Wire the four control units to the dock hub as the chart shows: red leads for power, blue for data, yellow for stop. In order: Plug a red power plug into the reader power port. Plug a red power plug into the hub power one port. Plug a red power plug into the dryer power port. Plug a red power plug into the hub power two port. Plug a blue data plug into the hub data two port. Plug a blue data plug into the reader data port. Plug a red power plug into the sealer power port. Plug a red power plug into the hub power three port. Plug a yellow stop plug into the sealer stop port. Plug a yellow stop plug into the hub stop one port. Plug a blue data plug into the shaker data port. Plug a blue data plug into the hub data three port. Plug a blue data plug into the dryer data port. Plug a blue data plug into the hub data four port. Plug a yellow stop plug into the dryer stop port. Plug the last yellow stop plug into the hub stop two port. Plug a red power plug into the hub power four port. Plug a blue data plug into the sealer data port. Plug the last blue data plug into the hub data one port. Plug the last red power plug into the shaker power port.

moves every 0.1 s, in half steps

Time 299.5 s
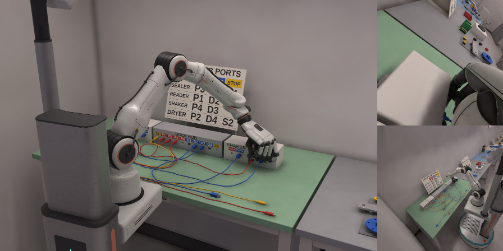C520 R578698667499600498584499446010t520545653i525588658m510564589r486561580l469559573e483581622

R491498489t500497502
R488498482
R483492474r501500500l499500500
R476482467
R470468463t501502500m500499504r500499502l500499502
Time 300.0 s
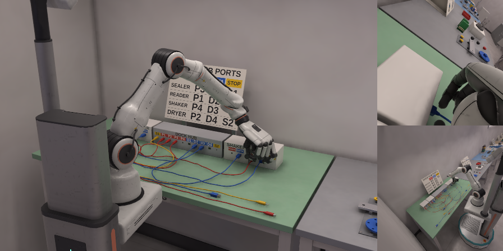C520 R575696662500600498584499446013t520542655i525588658m510564589r487561580l468559572e480577618

R461458462500498500500t503503499i500500499m500499508r500496505l502497507
R447458471499492502500i500499499m499499508r499497509l501499505
R430468486499484502500t503502500m499500509r499499506l502497505
R414480502499478502500m500499508r499500503l501498504
R403490515500474500500m500500503r500500503l501498504
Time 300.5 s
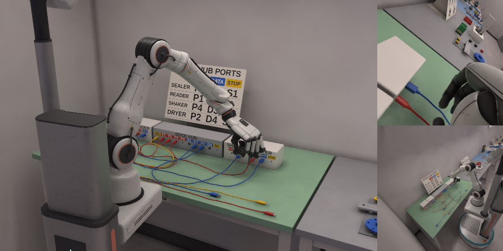C520 R561688656500600498588499453009t523546654i525588657m509563600r486558588l470555580e466565608

R397494525500470500500m500500503r500500503
R392496528499470502500m500500503r500500503l500500502
R393498527501470503500m500500503r500500503l500501502
R393500527501470503500
R396498526501468503500
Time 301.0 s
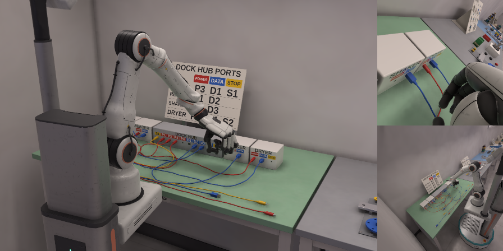C520 R533687663502600498598498479008t524546655i525588657m509562605r486557593l469555584e451558600

R394498528502468504500
R393498527502470504500
R394498528499470504500
R394498528499468504500
R394498528501468506500
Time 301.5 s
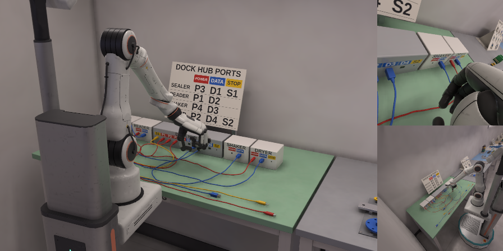C520 R502687671503600498599497511008t524546655i525588657m509562605r486557593l469555584e441555591

R394498528502468504500
R396500529502468504500
R396500529501470506500
R397498527501470506500
R394498528499468504500
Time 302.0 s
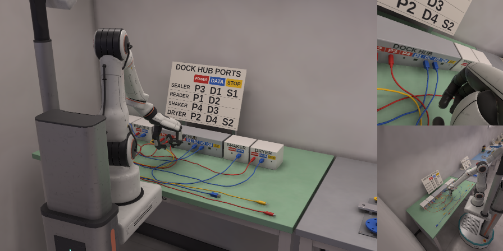C520 R473687679503600500592498538008t524546655i525588657m509562605r486557593l469555584e437555585

R393498530499468504500
R393498530501468506500
R396498529501468506500
R396500529499468504500
R398502530499468504500
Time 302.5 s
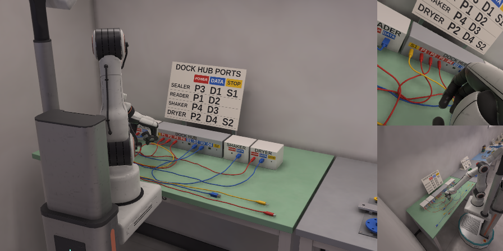C520 R447686686503600500579498561008t524546655i525588657m509562605r486557593l469555584e435555585

R401508530499468504500
R408518525499468504500
R419528523501470506500
R433534517501472506500
R449532514501478506500
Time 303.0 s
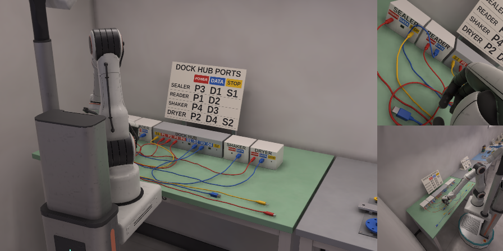C520 R422691692502600500558499581008t524546655i525588657m509562605r486557593l469555584e431556593

R469522510501486503500
R484512506501492503500
hold
hold
hold
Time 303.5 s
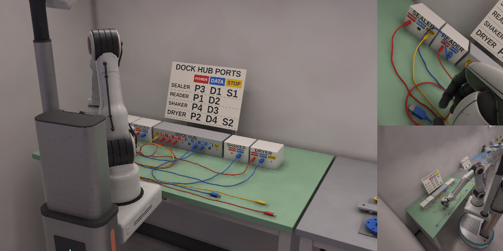C520 R416696694500600500550500586008t524546655i525588657m509562605r486557593l469555584e430557597

hold
hold
R503498499
R504498501
hold
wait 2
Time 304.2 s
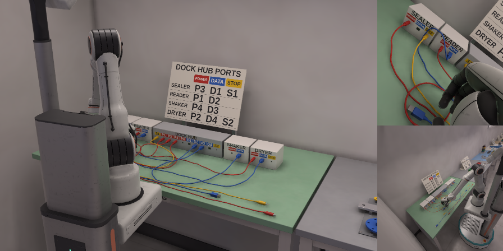C520 R417696694500600500550500586008t524546655i525588657m509562605r486557593l469555584e430557597

R497504501
R493510503
R488518507
R486524507
R486530507
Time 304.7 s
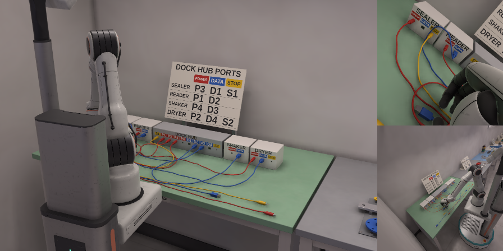C520 R413701696500600500550500586008t524546655i525588657m509562605r486557593l469555584e427558601

R488528507
R492522504
R497518501
R499512497
R502506497
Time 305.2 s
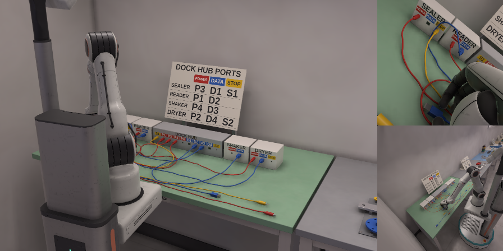C520 R412706697500600500550500586008t524546655i525588657m509562605r486557593l469555584e424560608

hold
R501500498
hold
hold
hold
Rt500505500i500495500
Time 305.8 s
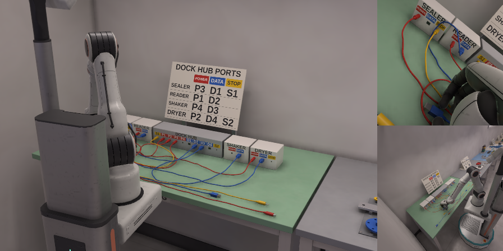C520 R412707697500600500550500586007t524546655i525588657m509562605r486557593l469555584e424560608

hold
Ri500495500
Rt500498500i500499500
Rt501508496i502490495m500500498r500500498l501501498
Rt503518491i504481490m500499495r500500496l501501496
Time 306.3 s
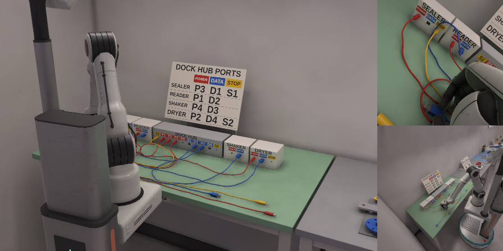C520 R412707697500600500550500586001t524550654i526582656m509562604r486558592l470556583e424560608

Rt504524487i505477486r500500496
Rt503524487i504477486m500500495r500500496l501501496
Rm500500495r500500496l501501497
Rr500501496l501501497
Rt503524487i504476486m500500496r500501496l500501497
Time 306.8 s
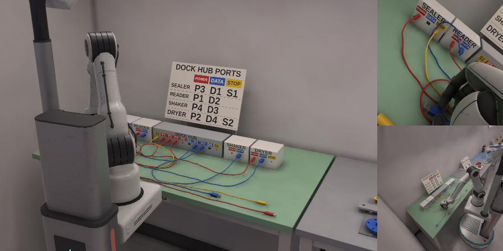C520 R412707697500600500550500586000t525551654i527582657m509561596r486558586l470557577e424560608

Rm500500496r500501496l500501497
hold
R501496498t504525487i505476485m500501496r499501496l500501497
R501492498
R501482498
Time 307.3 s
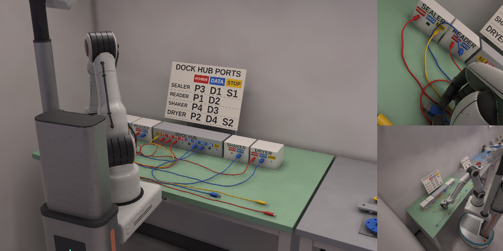C520 R412705697500600500550500586000t525551655i526582657m509563590r486559580l469559573e424560607

R503468499t503526486m500502499r500502499l500500499
R501456498
R501448498
R501454498
R501468498500500500500
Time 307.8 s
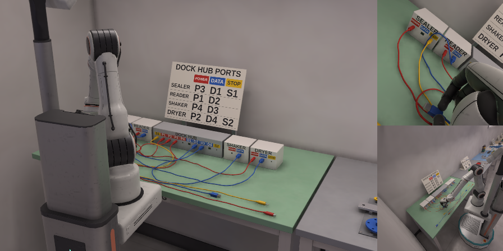C520 R412695697500600500550500586001t524551655i525582657m509564589r486561580l469559572e428557599

R501482498
R503492499
hold
R501498498
hold
hold
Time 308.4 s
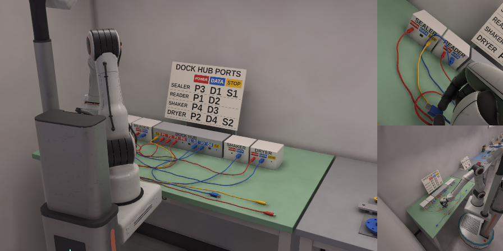C520 R412693697500600500550500586001t524551655i525582657m509564589r486561580l469559572e429557597

R509492497500504500500
R521482495502510501500
R537472491502518504500
R556468489502526504500
R574472487502530504500
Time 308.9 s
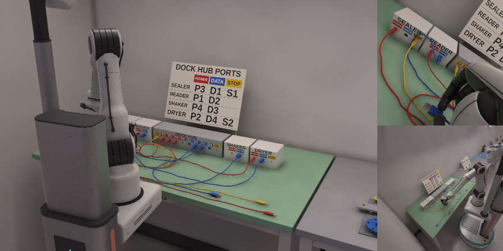C520 R419688696498600502561500579001t524551655i525582657m509564589r486561580l469559572e432556592

R586480483503534502500
R597490481503536502500
R601496479503536502500
R602500477504536501500
R604498478504538501500
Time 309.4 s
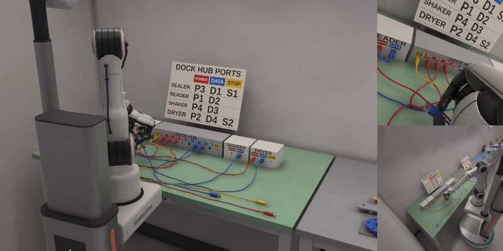C520 R444685691495600507583500556001t524551655i525582657m509564589r486561580l469559572e435555586

R604500478504538501500
R601500479506536499500
R601500479506538499500
R601498479506538499500
R603498480507538497500
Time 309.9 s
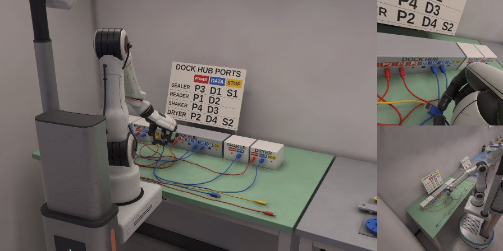C520 R469685686495599512596501527001t524551655i525582657m509564589r486561580l469559572e437555586

R601500479505536496500
R597506481505536496500
R592510482505538496500
R580520484505538496500
R571530485505536496500
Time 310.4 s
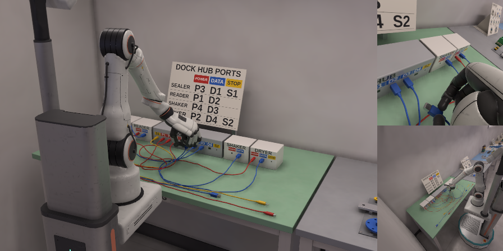C520 R495687682500598518600501494001t524551655i525582657m509564589r486561580l469559572e441556594

R557536487505534496500
R546534490503528495500
R531526494503520495500
R519516496502514497500
R508506498
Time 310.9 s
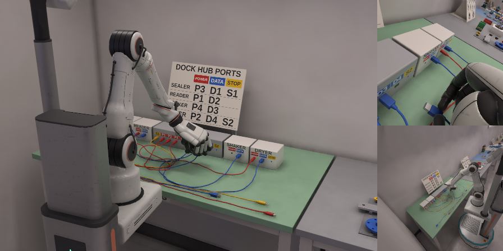C520 R509695679507597522595501468001t524551655i525582657m509564589r486561580l469559572e446559605

hold
hold
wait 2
R499500497
hold
hold
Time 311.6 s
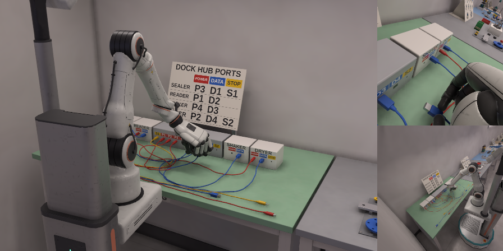C520 R509696679507597521594500467001t524551655i525582657m509564589r486561580l469559572e447559605

R499498497
hold
hold
R503500507497504501500
R509500516491508503500
R517502528486512507500
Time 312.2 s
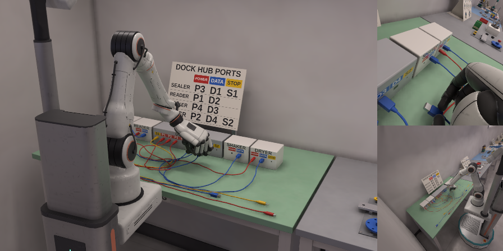C520 R510696680507598518593500464001t524551655i525582657m509564589r486561580l469559572e447560608

R520504538481514511500
R523506542478516512500
R523506542479514513500
R520506535486510510500
R515502527494506506500
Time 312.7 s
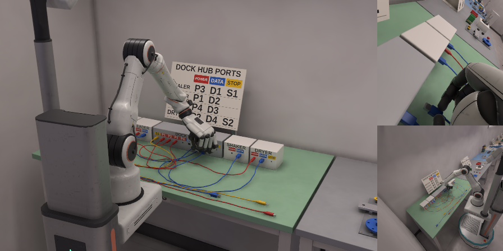C520 R514697689499600501588502453001t524551655i525582657m509564589r486561580l469559572e455570625

R513498521
R510498517
R508498513
R508498513
R508498510
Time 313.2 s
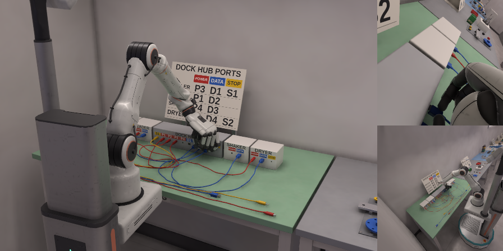C520 R517698695497600499587502452001t524551655i525582657m509564589r486561580l469559572e457573629

R508498510
R507498512501502498500
R505498513501504498500
R506498516501504498500
R506500516500504500500
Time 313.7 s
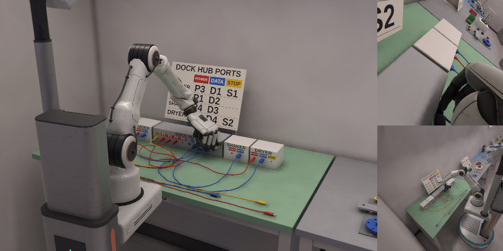C520 R519698698498600499586502449001t523551655i525582658m509564589r486561580l469559572e458575631

R507498519500504500500
R507498522
R505498521503502499500
R505498521
hold
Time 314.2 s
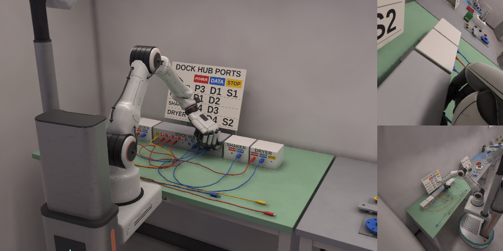C520 R520698700498600500584502446000t519552655i525583658m509564589r486561580l469559572e459577633

R502498511
hold
hold
R500498507
R499498502
R498498499
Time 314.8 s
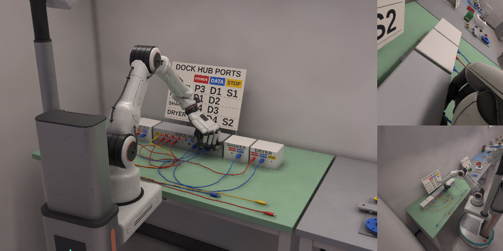C520 R520698700498600501584502446000t520552655i525583658m509564589r486561580l469559572e458577633

R496498495
R496498495
hold
hold
R498500496t505517491i504483490
Rt501504498i501496498
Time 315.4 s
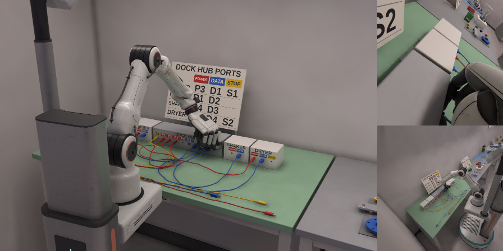C520 R520698699498600500584502446000t522552655i527582658m509564589r486561580l469559572e458576632

Rt499499500i499501500
Rt499498500i499502500
Rt499497500i499502500
Rt500497500i500502500
Rt501494500i499505499m500499504r500499502l500499502
Rt502493501i499504499m500499508r500496505l501496504
